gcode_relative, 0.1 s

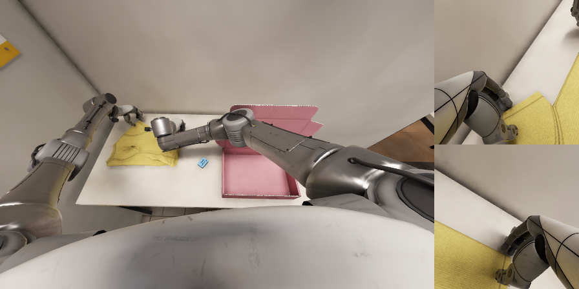R 637 157 30, 0 0 -100, 95 -32 0, 34, tips 14 26 134, 25 76 135, 7 76 135, -11 76 131. L 760 405 30, 0 0 -100, -79 62 0, 34, tips 14 -26 134, 25 -76 136, 7 -76 135, -12 -76 131. Base. Camera 124 -6 723, 51 -7 -86, -13 -99 0

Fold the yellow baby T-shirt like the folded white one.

T1 G91 G1 X0.0 Y0.0 Z-1.4 A0.0 B0.0 C0.0 S33.8
T2 G91 G1 X0.1 Y0.2 Z-1.2 A0.0 B0.0 C0.0 S33.8
